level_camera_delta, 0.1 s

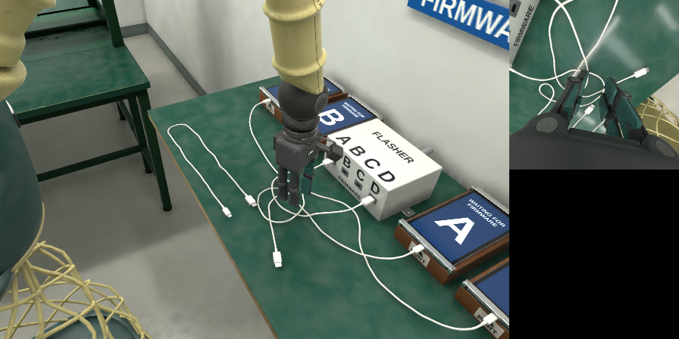R 85 585 583, 1 100 0, -63 1 -77, 30. Base. Camera 1503, 0 67 74, 100 0 0

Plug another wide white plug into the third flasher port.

R485504466499537500500 B500500500
